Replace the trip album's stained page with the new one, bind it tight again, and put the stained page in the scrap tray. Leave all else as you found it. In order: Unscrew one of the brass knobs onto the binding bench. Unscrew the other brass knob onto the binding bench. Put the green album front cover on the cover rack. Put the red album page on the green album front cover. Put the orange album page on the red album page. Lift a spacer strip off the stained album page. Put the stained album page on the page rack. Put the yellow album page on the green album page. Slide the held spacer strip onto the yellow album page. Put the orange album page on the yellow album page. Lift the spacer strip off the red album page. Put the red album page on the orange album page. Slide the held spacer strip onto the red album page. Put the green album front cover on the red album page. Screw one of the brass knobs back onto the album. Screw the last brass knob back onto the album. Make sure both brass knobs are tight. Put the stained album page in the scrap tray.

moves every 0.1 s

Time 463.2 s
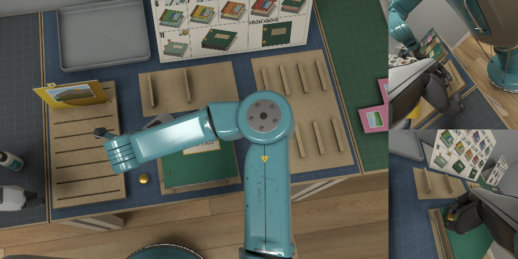C572 R482730317500600500567500574015t515531624i524560625m506562625e534658304 L405721275499600500401499486023t516480606i517427607m506456574e334667221

Rt500521492i498490496m500488495
Rt500519493i498491496m499489495
Rt500508498i499496499m500495498
Rt500499500i500501500m500501500
Rt500499500i500501500
Rt500498500i500502500m500501500
Rt500498500i500502500m500502500
Rt500495500i500505500m500505500
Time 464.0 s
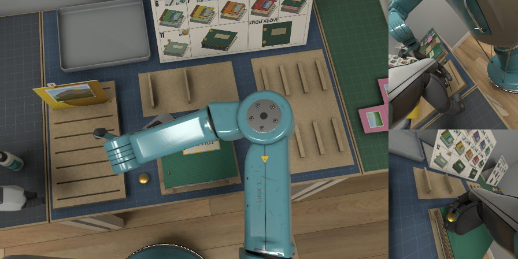C572 R482730317500600499567500575021t515529624i524564625m507565626e534658304 L405721275499600500401499486023t516480606i517427607m506456574e334668221

Rt500490500i500512500m500511499
hold
Rm500506500
hold
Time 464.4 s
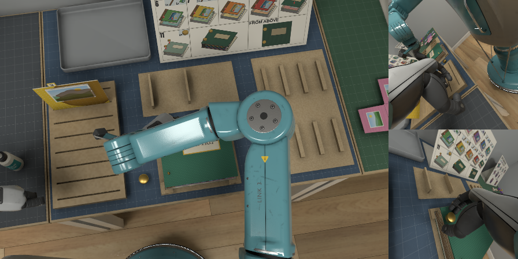C572 R482730317500600499566500575041t515519624i524575625m507576625e534658304 L405721275499600500401499486023t516480606i517427607m506456574e334668221

hold
hold
R500500500500492500500
R500500500500482500500
R501500500500470500500e521490496
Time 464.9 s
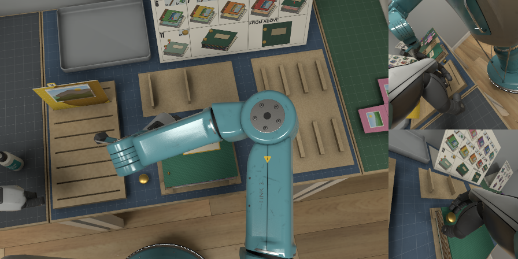C572 R482730317500600499557500582042t515519624i524575625m507576625e536658303 L405721275499600500401499486023t516480606i517427607m506456574e334668221

R501500500500460500500
R500499500500454500500
R500500500500452501500e544494488
R501500500500452501500
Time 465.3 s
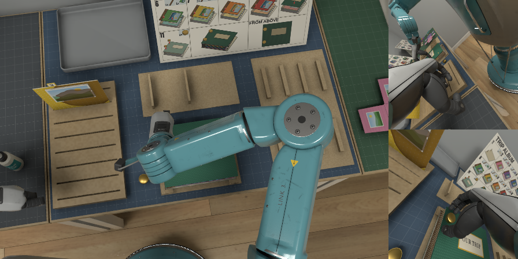C572 R483730317501600500496500600042t515519624i524575625m507576625e551654300 L405721275499600500401499486023t516480606i517427607m506456574e334668221

R501500500500453501500e542496482
R501500500500453501500
R501500500499453500500
R501501501499461500500
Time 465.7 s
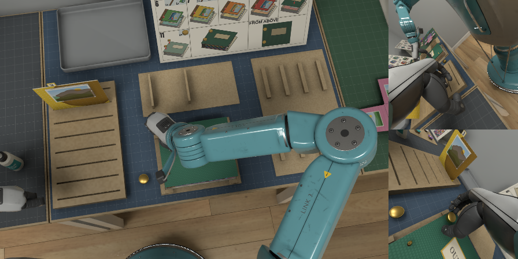C572 R483730317501600500433501574042t515519624i524575625m507575625e566652293 L405721275499600500401499486023t516480606i517427607m506456574e334667221

R500500502500470501500e502482494
R500500500500475501500
R500499500500476501500
R500500502500478500500e496495500
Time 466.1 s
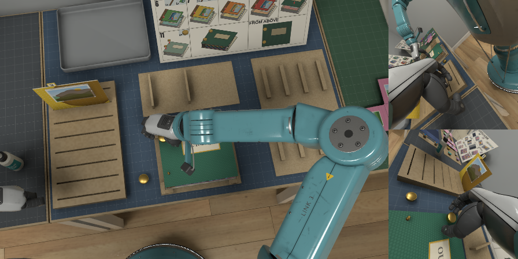C572 R483730317500600500409500541042t515519624i524575625m507575625e564644291 L405721275499600500401499486023t516480606i517427607m506456574e334666221

R500499503500478500500
R500500501499478500500e514534503
R500499499500477501500
R501501499500472500500e505539505
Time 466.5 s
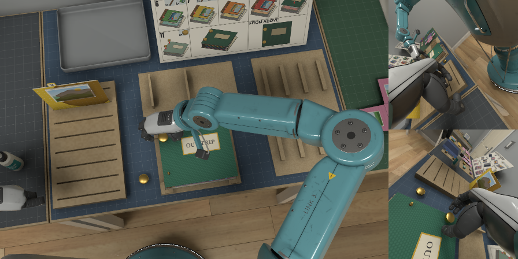C572 R483729318500600500401500511042t515519624i524576625m507575625e568654292 L405720275499600500401499486023t516480606i517427607m506456574e334668221

R500501500500462500500
R500501500500455500500
R499501500500452501500
R499500501500452501500e464511517
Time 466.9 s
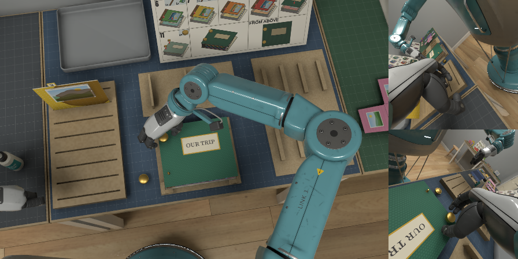C572 R483730318499600500412499452042t515519624i524576625m507575625e562667297 L405721275499600500401499486023t516480606i517427607m506456574e334667221

R499500501500452500500
R499500500501458499500
R500500500501467499500
R501500501501479499500
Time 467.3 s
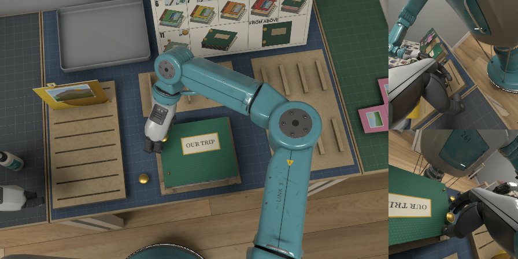C572 R483729318499600499456499410042t515519624i524576625m507575625e547670302 L405721275499600500401499486023t516480606i517427607m506456574e334668221

Re490497502
R500501500500498500500
hold
L500500500
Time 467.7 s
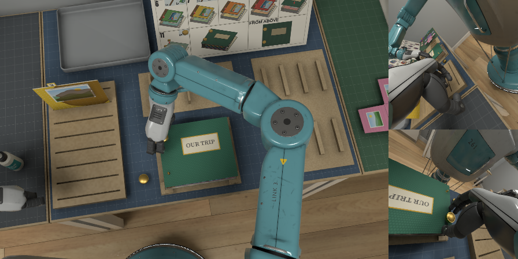C572 R483730318499600499463498407042t515519624i524576625m507575625e545669303 L405721275499600500401499486023t516480606i517427607m506456574e334667221

Rt500502500i499498500m500497500
Rt500504500i499496500m500495500
Rm500495500
Rt500504500i500496500m500495500
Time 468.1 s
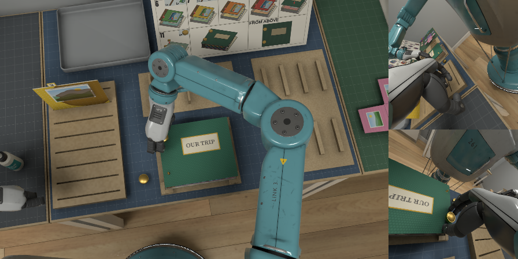C572 R483730318499600499463499407034t515522624i523572625m506571625e545669303 L405721275499600500401499486023t516480606i517427607m506456574e334667221

Ri500496500m500495500
Rt500503500m500495500
Ri500496500m500495500
Rt500503500i500496500m500495500
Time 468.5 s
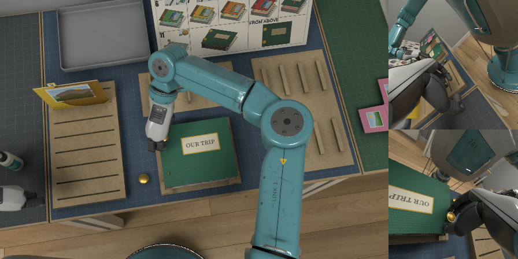C572 R483730318499600499463499407026t516525624i524567625m506564625e545669303 L405720275499600500401499486023t516480606i517427607m506456574e334667221

Rm500495500
Rt499503501i500496501m500499500
Rt499503500i500496500
Rt500504500i500495500m500501499
Rt500505500i500499500
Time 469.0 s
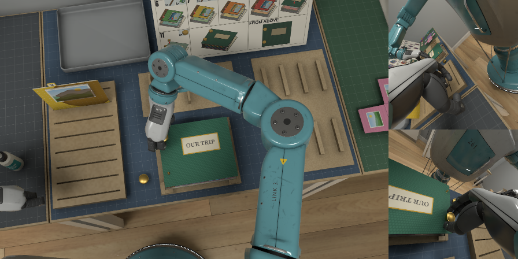C572 R483730318499600499463499407020t515529624i524564626m507564625e545669303 L405721275499600500401499486023t516480606i517427607m506456574e334667221

Rt500502500
Rt501508498i499494498m500495499
R500500500t502517494i498488496m499490497
Rt503524491i498485495m499487495
Rt502517494i498489496m499492496
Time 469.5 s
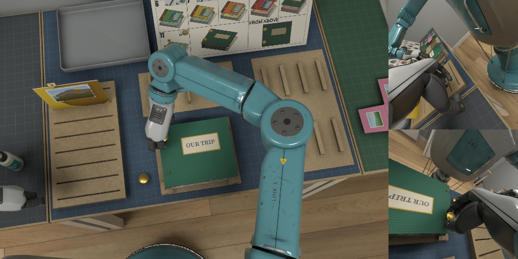C572 R483730318499600499463499407016t515531624i523563625m506561624e545669303 L405721275499600500401499486023t516480606i517427607m506456574e334667221

Rt502515495m500493497
hold
Rt502516495i499490497
hold
R500499500500505500500
R500500500500514500500
R500500500500526500500
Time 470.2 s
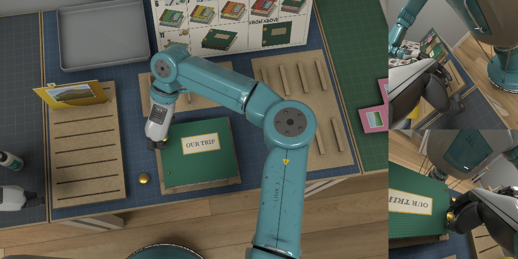C572 R483730318499600499455499411016t514531624i524562625m506561625e547669302 L405721275499600500401499486023t516480606i517427607m506456574e334667221

R500500500500538499500e534494490
R500500499500545500500
R500500499500547500500t503519494i498489497m500493497e538489484
R501500499500547500500t504521492i498488496m499492496
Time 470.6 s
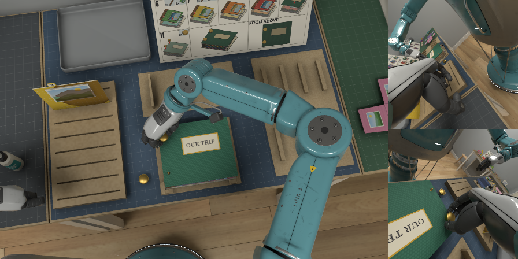C572 R483730318500600500411500453016t514531624i524562625m506561624e562666297 L405720275499600500401499486023t516480606i517427607m506456574e334668221

R501500500500546500500t504524491i497487495m499490496e525479485
R500500499500542500500t505524491e515471488
R500500499500536500500e504466492
R500500499500530500500
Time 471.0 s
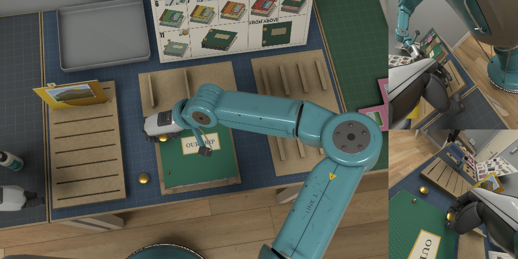C572 R483730318500600501401500513015t514531624i523562625m506561624e568655292 L405721275499600500401499486023t516480606i517427607m506456574e334668221

R500500499499528500500e499485496
R500501498499529500500e505506498 Le500497500
R500501498500531500500e508522500
R500502500500533499500
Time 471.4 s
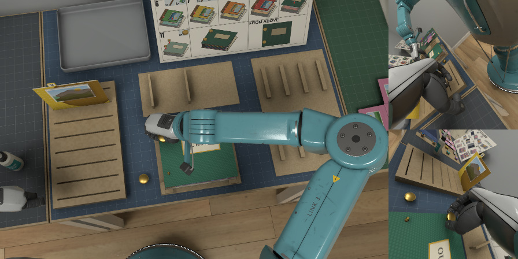C572 R483730317500600500415500552015t513532624i523562625m506561625e570655291 L405721275499600500401499486023t516480606i517427607m506456574e334667221

R500501499500539499500
R499501499501545500500
R499501500500548500500
R499501500500548499500e461507520
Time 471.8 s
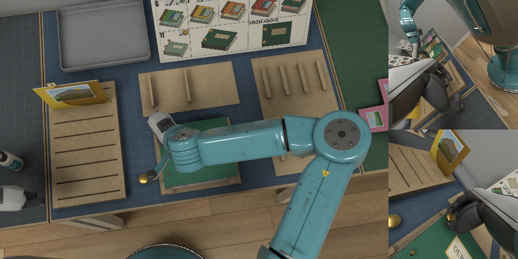C572 R483730317499600500461500592015t513532624i523562625m506561625e564661295 L405721275499600500401499486023t516480606i517427607m506456574e334667221

R499501500500548499500
R499501500500548499500e453506517
R499501500500548499500
R499500500500546498500e453498510
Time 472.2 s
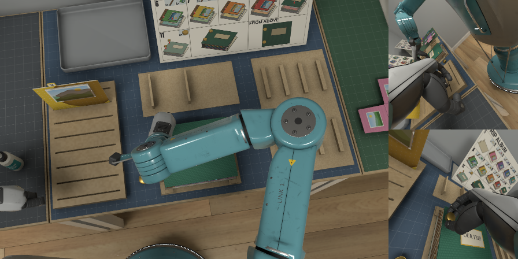C572 R483730317499600500529500596015t513532624i523562625m506561625e546664302 L405721275499600500401499486023t516480606i517427607m506456574e334667221

R499500500499538498500e460486505
R499500500500528499500e471488502
R499500500500516499500
hold
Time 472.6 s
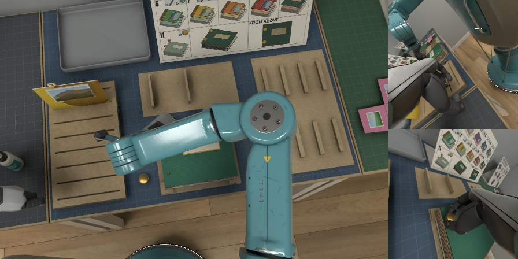C572 R483730317500600500566500576015t514532624i523562625m506561625e535660304 L405721275499600500401499486023t516480606i517427607m506456574e334668221

hold
Rt505517494i499489497m500493497
Rt502506498i500496499m500497499
Rt500499500i500501500m500501500
Rt500499500i499501500m500501500
Rt500499500i499502500m500502500
Rt500498500i500502500m500502500
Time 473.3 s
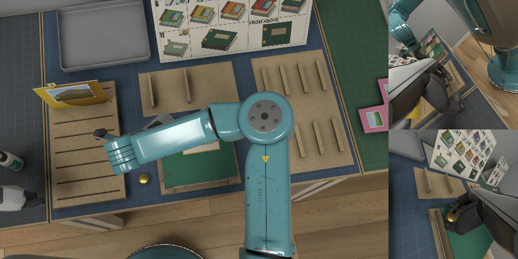C572 R482730317500600500566500575019t513529624i523564625m506563625e534660304 L405720275499600500401499486023t516480606i517427607m506456574e334668221

Rt500494500i500506500m500506500
Rt501489500i500511500m500513500
Ri500509500
Ri500506500m501507500
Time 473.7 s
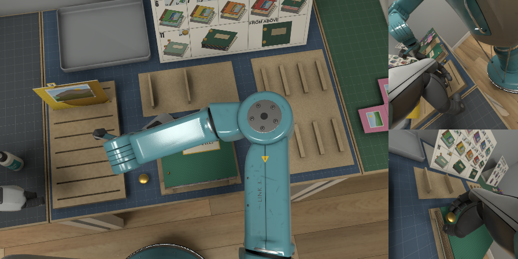C572 R482730317501600499566500575039t514520624i523574625m506574625e534660304 L405720275499600500401499486023t516480606i517427607m506456574e334668221

Rt501498501i500503500
hold
R500501500500499500500
R500501500500491500500i501501500
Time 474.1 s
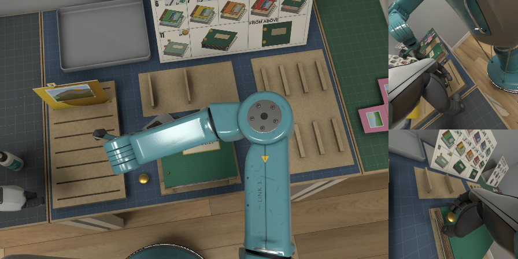C572 R482730317501600500565500576043t515518625i523576625m507576625e534660304 L405721275499600500401499486023t516480606i517427607m506456574e334668221

R500500500500480500500
R500500501500467500500e525491496
R500500500500458501500
R501500500500454501500i500499500e541491490
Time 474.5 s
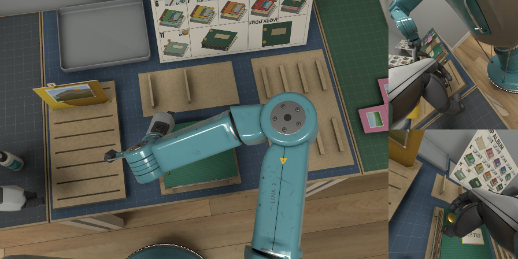C572 R482730317501600500519500598043t515518625i524577625m507576625e544657302 L405721275499600500401499486023t516480606i517427607m506456574e334667221

R501500500500453500500
R501500500500453500500e544495484
R501500500499453501500
R501500499499452501500e535494482
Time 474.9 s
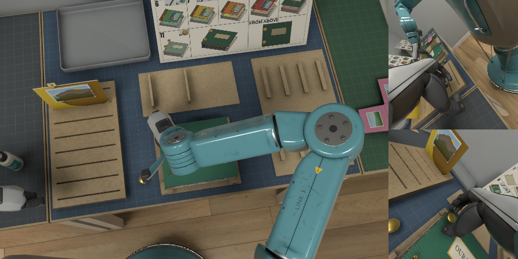C572 R483730317501600500452501588043t515518625i524576625m507576625e561655296 L405720275499600500401499486023t516480606i517427607m506456574e334667221

R501500500500454501500 Le500499500
R501500501500461501500
R501500501500469501500t499499499
R500500501499473500500e491478498
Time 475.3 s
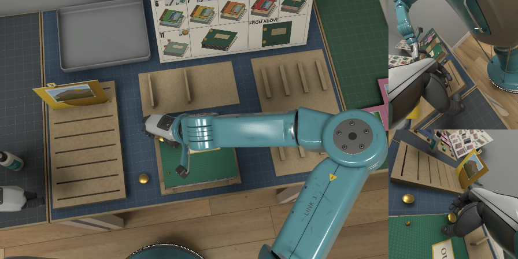C572 R483730317500600500413500550043t516518624i524576625m507576625e567650291 L405721275499600500401499486023t516480606i517427607m506456574e334667221

R500500502500475500500 Le500500500
R500500502501476501500e500504501
R500502502500477500500e510528503 Le499506500
R500499501500477500500t499501501
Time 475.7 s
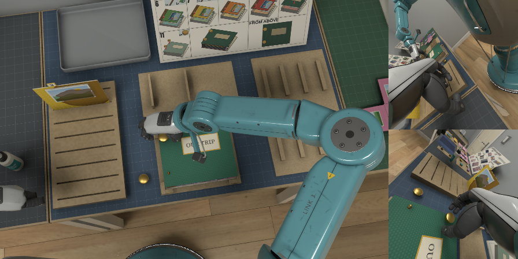C572 R483730318500600500402500518043t515518624i524576625m507576625e567650292 L405721275499600500401499486023t516480606i517427607m506456574e334667221

R500501499500472500500e508541504
R500499501500463500500
R501501500500456501500
R500500500500453501500
